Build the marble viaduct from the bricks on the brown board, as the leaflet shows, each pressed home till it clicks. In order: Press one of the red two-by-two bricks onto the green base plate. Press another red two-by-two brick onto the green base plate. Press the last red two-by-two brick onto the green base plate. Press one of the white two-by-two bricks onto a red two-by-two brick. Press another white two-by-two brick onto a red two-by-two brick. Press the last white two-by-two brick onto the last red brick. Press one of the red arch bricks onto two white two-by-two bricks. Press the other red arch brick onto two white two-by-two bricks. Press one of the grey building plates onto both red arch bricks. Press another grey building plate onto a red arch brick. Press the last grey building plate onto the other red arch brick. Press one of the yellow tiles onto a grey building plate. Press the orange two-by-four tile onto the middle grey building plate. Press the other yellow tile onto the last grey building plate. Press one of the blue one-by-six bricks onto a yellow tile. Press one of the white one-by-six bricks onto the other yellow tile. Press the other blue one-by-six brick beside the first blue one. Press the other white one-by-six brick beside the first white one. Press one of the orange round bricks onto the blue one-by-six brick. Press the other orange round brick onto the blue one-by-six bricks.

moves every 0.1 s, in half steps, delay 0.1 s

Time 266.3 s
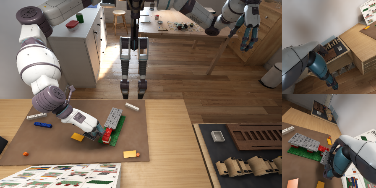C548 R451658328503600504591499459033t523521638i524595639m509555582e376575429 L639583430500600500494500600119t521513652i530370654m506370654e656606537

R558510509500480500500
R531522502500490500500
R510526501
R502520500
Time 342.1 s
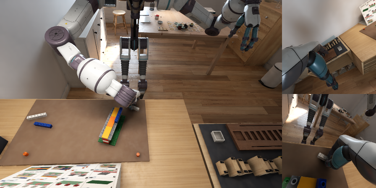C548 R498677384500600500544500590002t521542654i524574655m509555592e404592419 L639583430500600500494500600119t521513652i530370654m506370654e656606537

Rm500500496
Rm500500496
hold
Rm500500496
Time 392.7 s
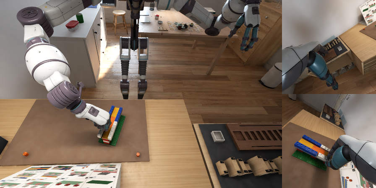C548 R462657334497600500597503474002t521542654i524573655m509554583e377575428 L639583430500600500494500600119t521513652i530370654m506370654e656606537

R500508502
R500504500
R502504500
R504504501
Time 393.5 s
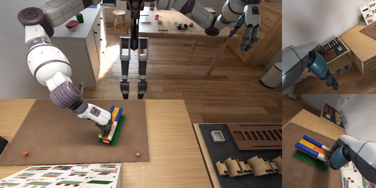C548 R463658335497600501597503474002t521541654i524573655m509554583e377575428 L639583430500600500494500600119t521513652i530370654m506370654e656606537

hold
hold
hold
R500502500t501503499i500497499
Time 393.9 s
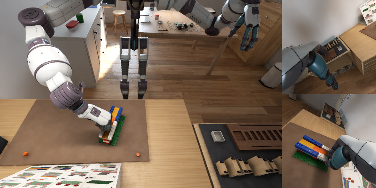C548 R463659335497600501597503474002t521542653i524574655m509555582e378576428 L639583430500600500494500600119t521513652i530370654m506370654e656606537

R500500500t500499500i500499500
Ri500501500
R500496500t500499500
R500488500t500499500i500501500
R500478500t500499500i500501500
R500474500t500498500i499503500e494480499
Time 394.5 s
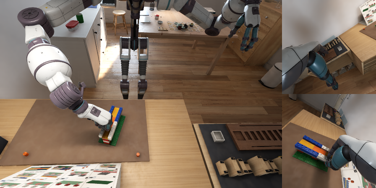C548 R463658335497600501597503474005t521540653i524575655m509555582e377575428 L639583430500600500494500600119t521513652i530370654m506370654e656606537

R500476502m500500503e496480499
R500484500i500502500m500501505e498490500
Rm500499508
hold
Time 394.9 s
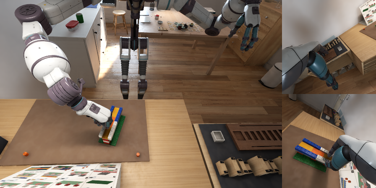C548 R463652335497600501597503474008t521539653i523578655m509555585e376572428 L639583430500600500494500600119t521513652i530370654m506370654e656606537

Rm500499505
Rt500502500i500497500m500500503
R507500495i500497499
R513500488499500496500t501508498i501492498m500500499
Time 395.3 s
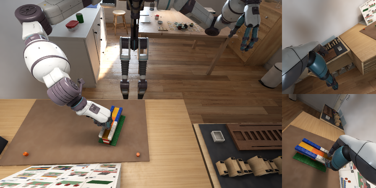C548 R463653335497600501597503474007t521539653i524578655m509554592e376572428 L639583430500600500494500600119t521513652i530370654m506370654e656606537

R516500486t500502500i500499500m500500501
R515500488499500496500t501504499i501496499m500500499
R511498493t501506498i501493498m500500496
R503500496t500499500i500501500m500500501
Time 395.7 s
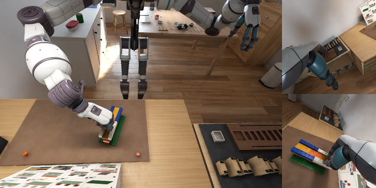C548 R466653333499600501597501474000t522543653i524573654m509554592e379574426 L639583430500600500494500600119t521513652i530370654m506370654e656606537

Rt499496501
R500500500t499495502i499506502
hold
hold
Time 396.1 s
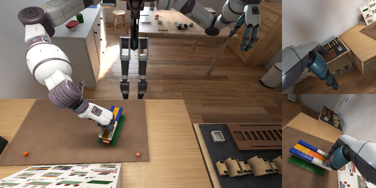C548 R467653332500600501597501474000t521543652i524573654m509554593e380574426 L639583430500600500494500600119t521513652i530370654m506370654e656606537

hold
R502502500
R504504501
R502506502
R500506500
R498510500
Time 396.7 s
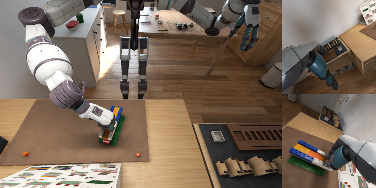C548 R467653332500600501597501474002t521542653i524574655m509554593e380574426 L639583430500600500494500600119t521513652i530370654m506370654e656606537

R496514501498500498500
R494518503
R494522503
R496522501
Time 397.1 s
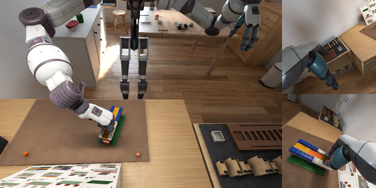C548 R467654332500600500597500474001t522543653i524574655m509554593e380575426 L639583430500600500494500600119t521513652i530370654m506370654e656606537

Rt501497501
hold
hold
Rt500497501
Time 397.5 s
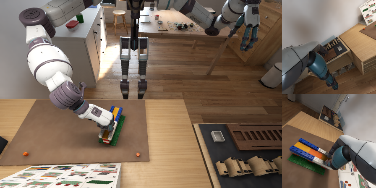C548 R466655332500600500597500474001t521543653i524574655m509554593e380576426 L639583431500600500494500600119t521513652i530370654m506370654e656606537

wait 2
R498510500
R498502500
R500496500
R500492500
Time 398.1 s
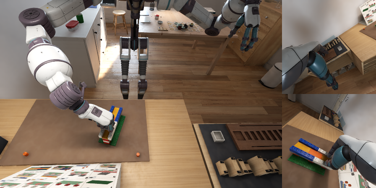C548 R466655332500600500597500474003t521541654i524574655m509554593e379576426 L639583430500600500494500600119t521513652i530370654m506370654e656606537

R500486500
R500484502t500501499
R500490502e498488498
hold
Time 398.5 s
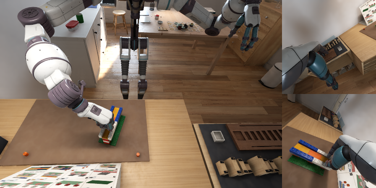C548 R466652333500600500597500474003t521541653i524574655m509554593e379575427 L639583430500600500494500600119t521513652i530370654m506370654e656606537

hold
hold
hold
hold
R511494494t500496500i499504500
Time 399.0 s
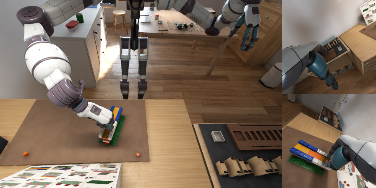C548 R466652332500600500597500474003t521541653i524574655m509554593e378573427 L639583430500600500494500600119t521513652i530370654m506370654e656606537

R524490487
R547492474
R564500462502498502500i500501500
R579510455e587508454
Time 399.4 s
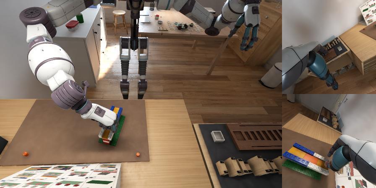C548 R473650329500600500597500474008t521538653i523578655m509554593e383573424 L639583430500600500494500600119t521513652i530370654m506370654e656606537

R584518451500498500500e595510455
R583532455498498500500
R577544458498498500500
R573550460498498500500
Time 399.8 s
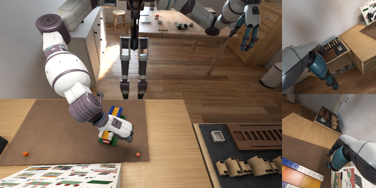C548 R491655319500600501597500476008t521538653i523578655m509554593e403576414 L639583430500600500494500600119t521513652i530370654m506370654e656606537

R570552461498498500500
R562552464
R550548469498498502500
R532538480
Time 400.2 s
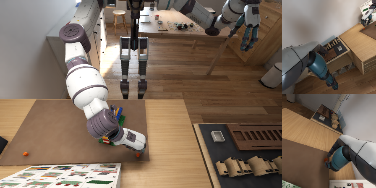C548 R503665312501600502597500478008t521538653i523578655m509554593e428584410 L639583430500600500494500600119t521513652i530370654m506370654e656606537

R517532490
R503522496
R500514498
R498508498498500500500
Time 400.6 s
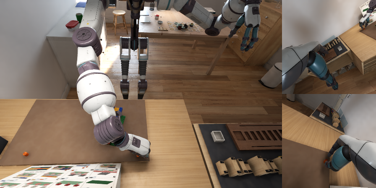C548 R508672309500600501598500478008t521538653i523578655m509554593e441587410 L639583430500600500494500600119t521513652i530370654m506370654e656606537

hold
hold
hold
hold
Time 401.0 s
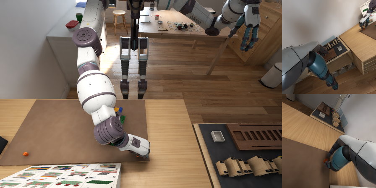C548 R508672309500600501598500479008t521538653i523578655m509554593e441588410 L639583430500600500494500600119t521513652i530370654m506370654e656606537

R502512500
R504522498
R504526499
R502518500
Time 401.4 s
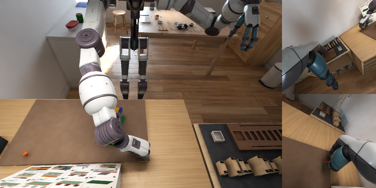C548 R508675309500600501598500478008t521538653i523578655m509554593e444589410 L639583430500600500494500600119t521513652i530370654m506370654e656606537

R500510500
R500504500
hold
hold
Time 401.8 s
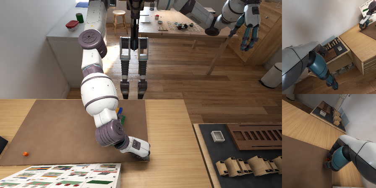C548 R508677309500600501598500479008t521538653i523578655m509554593e447590411 L639583430500600500494500600119t521513652i530370654m506370654e656606537

hold
Rt500503500i500497500
Rt500504500i500495500
hold
Rt500504500i501495500
Rt500501500i500498499
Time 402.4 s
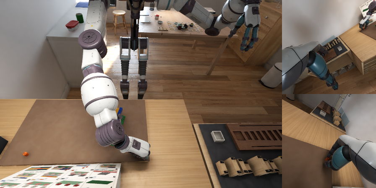C548 R508677309500600501598500478004t521540653i524575655m509554593e447590411 L639583430500600500494500600119t521513652i530370654m506370654e656606537

Rt500504499i501495498m500500497
Rm500499496
Rt501505499i501494499
Rm500500496
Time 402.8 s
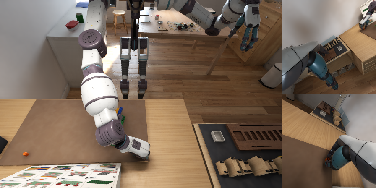C548 R508677309500600501598500478003t521541653i524573655m509554591e447590411 L639583430500600500494500600119t521513652i530370654m506370654e656606537

Rm500500496
Rm500500496
R498490502m500500496
R497474504e455482494
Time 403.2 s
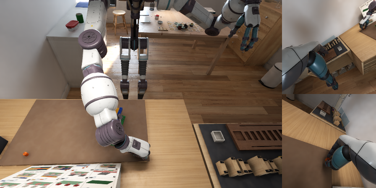C548 R508677309500600501598500478002t522541653i524573655m509554586e447590411 L639583430500600500494500600119t521513652i530370654m506370654e656606537

R492460515e421474494
R485456536500500500500m500501498e391474502
R477458553500500500500
R468456567
